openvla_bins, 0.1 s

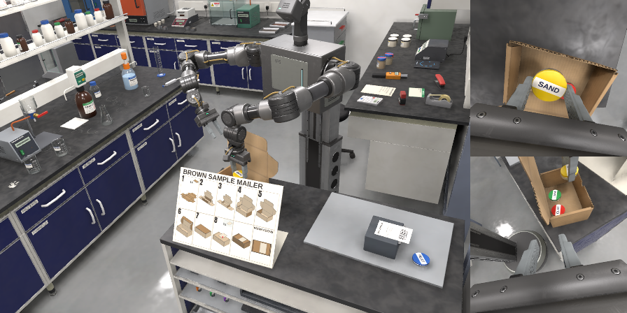R -86 -109 1889, 54 84 -7, -73 42 -54, 36. L 20 75 1716, 10 83 54, -72 -32 62, 54. Base. Camera 1995, -9 -84 -54

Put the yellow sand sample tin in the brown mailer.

128 128 128 128 128 128 83 122 133 139 128 129 128 116 128 128 128
